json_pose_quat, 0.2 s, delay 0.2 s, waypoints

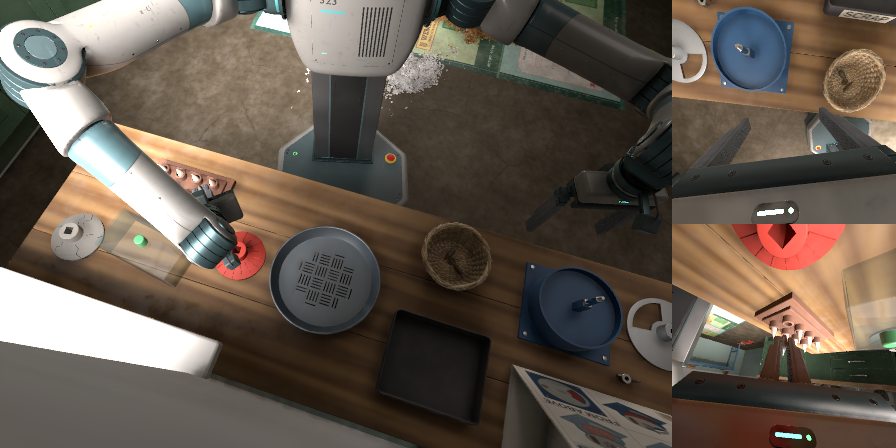R 451 -315 91, -68 -35 -65, 46 -89 0, 11. L 521 433 159, 0 0 -100, 0 -100 0, 128. Base. Camera 847 -25 851, -40 1 -91, -4 100 2
{"right": {"position": [0.451, -0.315, 0.091], "rotation": [0.099, 0.881, 0.216, -0.408], "gripper": 0.011}, "left": {"position": [0.521, 0.433, 0.159], "rotation": [0.001, 1.000, 0.000, -0.001], "gripper": 0.128}, "base": [0.000, 0.000, 0.000]}

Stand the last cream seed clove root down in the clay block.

{"right": {"position": [0.448, -0.320, 0.075], "rotation": [0.122, 0.847, 0.224, -0.466], "gripper": 0.008}, "left": {"position": [0.521, 0.433, 0.158]}, "base": [0.000, 0.001, -0.001]}
